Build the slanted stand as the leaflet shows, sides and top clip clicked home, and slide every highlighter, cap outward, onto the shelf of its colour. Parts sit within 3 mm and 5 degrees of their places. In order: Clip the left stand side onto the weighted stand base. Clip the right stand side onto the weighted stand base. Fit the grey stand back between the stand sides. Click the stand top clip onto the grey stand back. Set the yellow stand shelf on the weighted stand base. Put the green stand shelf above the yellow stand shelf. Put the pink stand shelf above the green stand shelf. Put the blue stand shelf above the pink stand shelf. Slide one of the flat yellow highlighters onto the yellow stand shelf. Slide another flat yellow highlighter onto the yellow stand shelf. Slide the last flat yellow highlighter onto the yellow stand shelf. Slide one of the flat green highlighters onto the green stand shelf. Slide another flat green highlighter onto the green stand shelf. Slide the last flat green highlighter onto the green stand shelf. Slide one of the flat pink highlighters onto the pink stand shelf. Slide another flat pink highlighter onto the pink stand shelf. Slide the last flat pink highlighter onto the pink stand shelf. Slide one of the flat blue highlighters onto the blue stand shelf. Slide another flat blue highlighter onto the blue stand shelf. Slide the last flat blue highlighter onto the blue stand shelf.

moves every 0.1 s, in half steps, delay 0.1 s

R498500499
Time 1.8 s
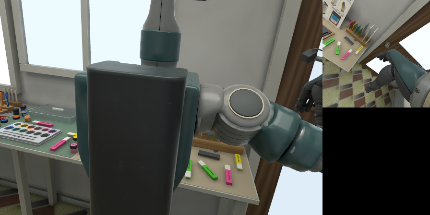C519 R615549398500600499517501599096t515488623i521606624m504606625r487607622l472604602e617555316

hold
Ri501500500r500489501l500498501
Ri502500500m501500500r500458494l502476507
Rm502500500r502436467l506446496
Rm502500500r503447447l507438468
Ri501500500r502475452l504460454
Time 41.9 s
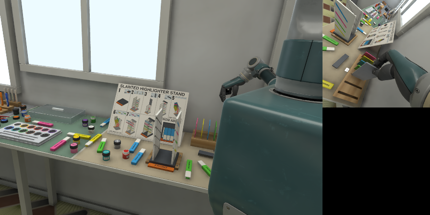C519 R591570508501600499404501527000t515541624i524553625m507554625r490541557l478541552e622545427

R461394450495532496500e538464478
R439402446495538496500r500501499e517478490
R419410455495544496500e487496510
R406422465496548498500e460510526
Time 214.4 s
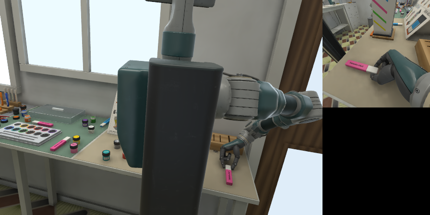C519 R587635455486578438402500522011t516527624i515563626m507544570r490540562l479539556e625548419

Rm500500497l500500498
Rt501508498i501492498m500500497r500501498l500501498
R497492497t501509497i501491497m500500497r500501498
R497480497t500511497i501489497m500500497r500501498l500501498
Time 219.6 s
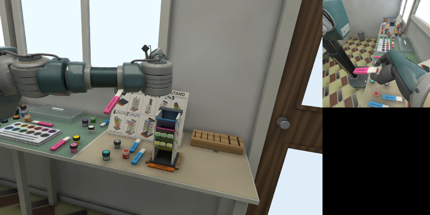C519 R455560468476578442408500538011t516528624i516563626m507545562r490543556l478542551e488530409

B509567489
B509564489
B509561490
B508558490
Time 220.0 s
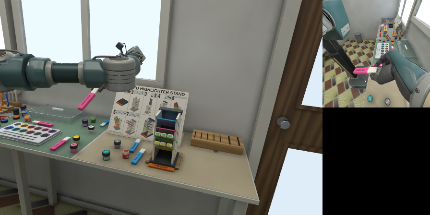C519 R430560473474578443409500541011t516528624i516563626m507545562r490543556l478542551e462530413

B507555491
B506552492
R497498497 B506547493
B506543493
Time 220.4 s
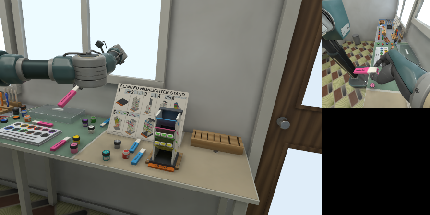C519 R409560478472578444410500544011t516528624i516563626m507545562r490543556l478542551e440530416

B505538493
B504534494
B504529495
B503524496
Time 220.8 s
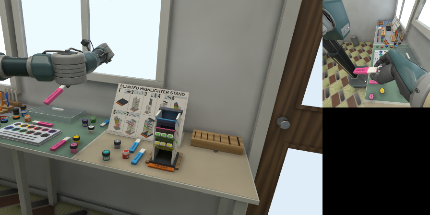C519 R396560482471578444411500545011t516528624i516563626m507545562r490543556l478542551e426530419

B503518497
B502513498
B501508499
hold
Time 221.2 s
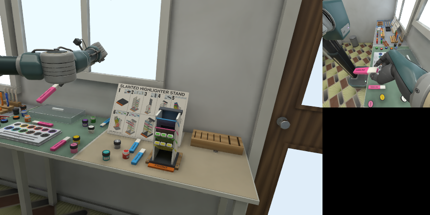C519 R389560484471578444411500546011t516528624i516563626m507545562r490543556l478542551e420530421

hold
hold
hold
hold
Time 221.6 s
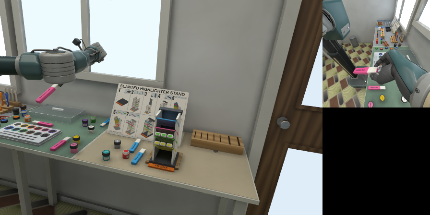C519 R389560484471578444411500546011t516528624i516563626m507545562r490543556l478542551e420530421

R516502483498520495500
R542506466496540489500
R560508450495552487500
R564508445494558484500
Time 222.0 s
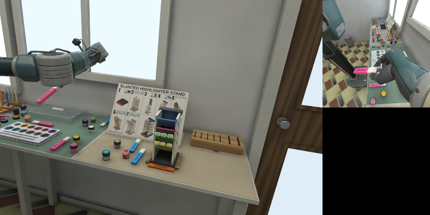C519 R395561479465578449422505562011t516528624i516563626m507545562r490543556l478542551e420533408

R565508444492560483500t500512497i501489497
R566508442494560484500t501514496i502486496
R569506439494560484500t501517495i502484495
R571506435494560484500t502519495i503482494e464532418
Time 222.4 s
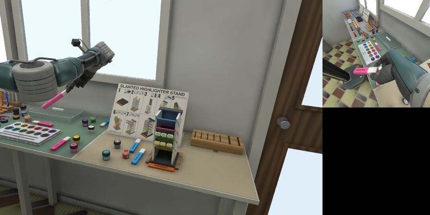C519 R410563468454581464458516589011t516528624i515563626m507545562r490543556l478542551e414538387

R572506432492560483500t502520494i504480493e464534429
R574504432492560483500t502522493i504478492
R577502431493560482500
R577500431493560482500
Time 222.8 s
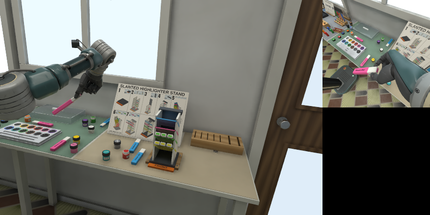C519 R426565454452586482504523597010t516529624i517563626m507545562r490543556l478542551e406544373

R579500432492560483500
R581500436492560483500e473504466
R584500439492558483500e480502476
R585498442492558483500e483496479
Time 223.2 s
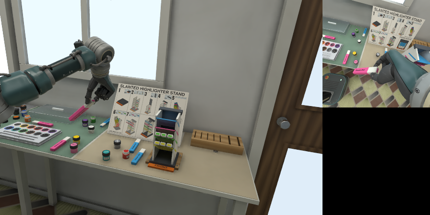C519 R445565440459591498549524583010t516529624i516563626m507545562r490543556l478542551e400545365

R586498449493560482500e490492487
R587498453493560482500e496492494
R588498460492560483500
R592498467492560483500
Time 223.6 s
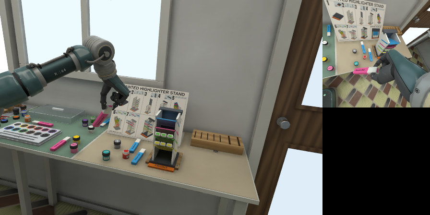C519 R465565429472596509583519552010t516529624i516563626m507545562r490543556l478542551e398543362

R592500475490560483500
R591500482490560483500
R592500486492560483500e536480542
R587500491492558483500e539484550
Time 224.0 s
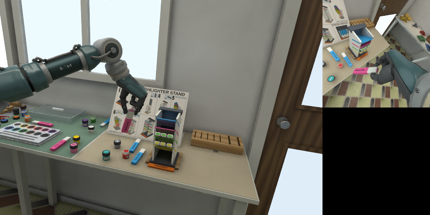C519 R486565423489599512599509509010t516529624i516563626m507545562r490543556l478542551e403538367

R569500498493546486500e535488549
R549500502493534490500
R527500503496520494500
R510500502t502515496i502484495
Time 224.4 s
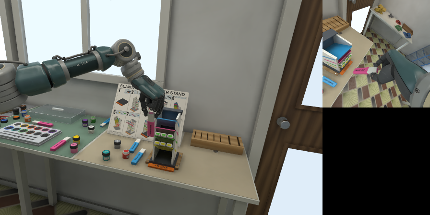C519 R500565422501600510598501478010t516529624i516563626m507545562r490543556l478542551e408536375

Rt502510498i501490497
hold
hold
R497498503t501511497
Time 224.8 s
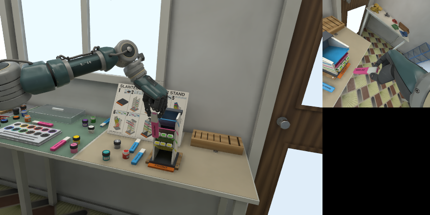C519 R501565422502600509597500477011t517528625i516563626m507545562r490543556l478542551e408536375

hold
R497498503
R498498504
R498498504
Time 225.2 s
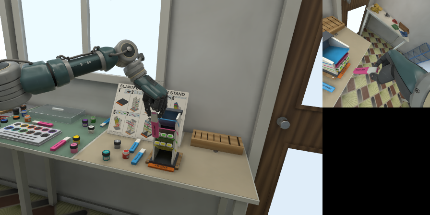C519 R501565422502600509597500477011t517528625i516563626m507545562r490543556l478542551e408536376

hold
hold
R496498500518500495500
R495500502534498489500
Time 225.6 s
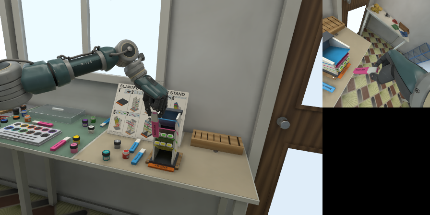C519 R501565423502600509597500477011t517528624i516563626m507545562r490543556l478542551e408536376

R496500500542496484500t500512497i501488497
R497500503544496485500t500511497i501489497
R499504508541496486500t500512497i501488496
R500510515536496488500t500510497i502489496
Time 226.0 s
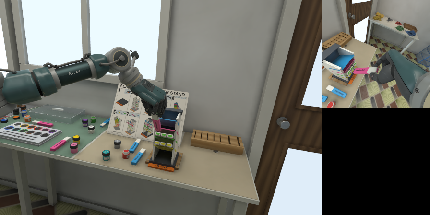C519 R501565424512591540598497479011t517528624i515563626m507545562r490543556l478542551e401543366

R503520528521498492500i502489497
R504526539508500497500
R503530547t500511497
R502534549e516504523
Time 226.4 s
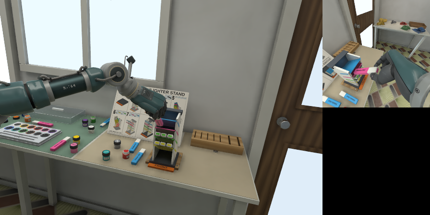C519 R502569431515584553598495480011t516528624i516563626m507545562r490543556l478542551e401546366

R502534549e519504526
R506534546e522502530
R505534544
R503532543
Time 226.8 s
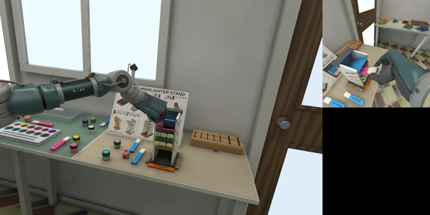C519 R504577441515584552598495480011t516528624i516563626m507545562r490543556l478542551e405546371

R503530538
R502524534t501508498i501492497
R499514522t500503499i500497499
Rt500499500i500501500
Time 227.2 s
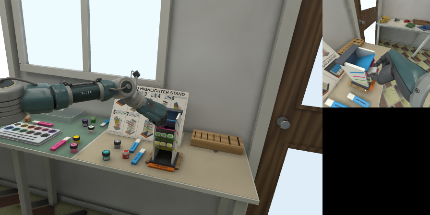C519 R505583448515584553598495480011t516528624i515563626m507545562r490543556l478542551e407545375

Rt500499500i500501500
Rt500498500i500502500
Rt500498500i500502500
Rt500495500i500507500m500500502r500499501l500499501
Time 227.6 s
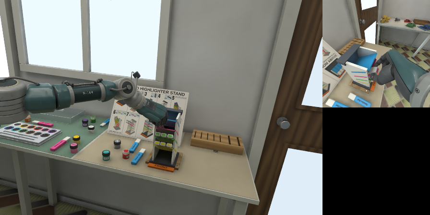C519 R505583449515584553598495480014t516526624i515565626m507545562r490543556l478542551e407545375

Rt499496500m500499506r500500503
Rt499498500i500504499m499499509r500499504l501498505
Rm499499507r500497505l501499504
Rm499500506r500498506
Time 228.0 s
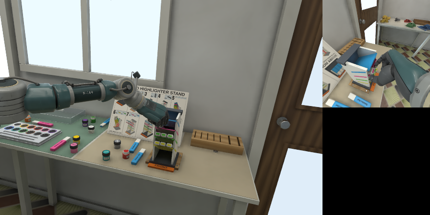C519 R505583449515584553598495480020t515522624i515571625m506543569r490542559l478540554e407545375

Rm500500502r500500504l501499503
Rm500500502r500501503l501499503
Rm500500502r500500502
Rl500500502
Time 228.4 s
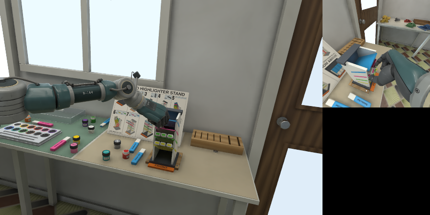C519 R505583449515584553598495480020t515522624i515572625m506543574r490541565l479539558e407545375

Rr500499501
hold
R498500499
hold
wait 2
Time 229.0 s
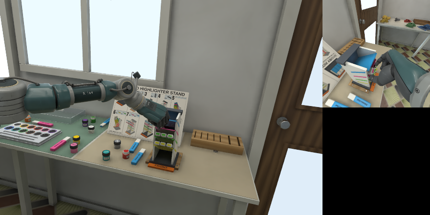C519 R505584449515584553598495480020t515522624i515572625m506543574r490540566l479539559e407545375

R484484482498494499500t500499500i500501500
R465472465497486501500
R436474467494468504500
R412484487491450505500e464516458
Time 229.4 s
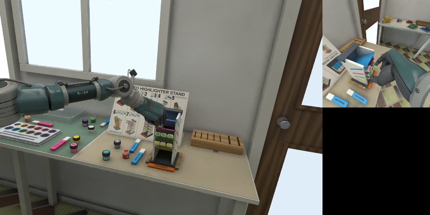C519 R498580444508585552600496492021t515522624i515573625m506543574r490540566l479539559e403546369

R405494508490440502500e474518471
R409500527491438500500e488514488
R417506544489436500500e499508502
R423508555489436500500e512506516
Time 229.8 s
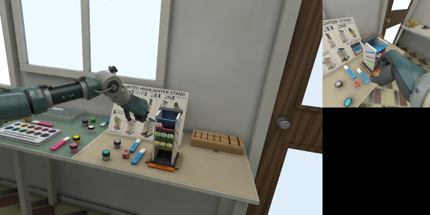C519 R478580448486589543593498536022t515522624i515573625m506543574r490540566l479539559e398549364

R429510560487436499500e523500528
R432510564488438497500e528496535
R434510565488438497500e530494540
R436512565488438497500e535492549
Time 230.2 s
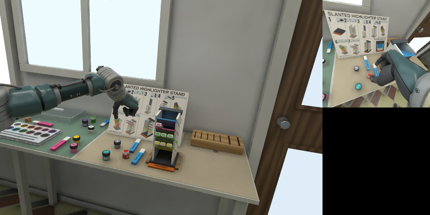C519 R463582460471593525567502574022t515522624i515573625m506543574r490540566l479539559e403548370

R436516564488438497500
R435518563488438497500
R434522560490438498500
R432524559489438500500
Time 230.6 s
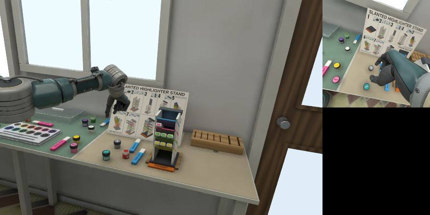C519 R449587472467594501527508596022t515522624i515573625m506543574r490540566l479539559e411544382

R430526554491438500500
R426528552493438501500
R424532547495440502500
R421534544495440502500
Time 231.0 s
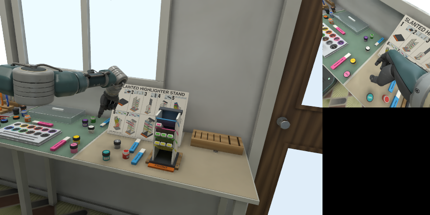C519 R434594483470593480481515597022t515522624i515573625m506543574r490540566l479539559e417538397

R419536538498438504500
R418538536499438506500
R416542530499438506500
R416546526501438507500
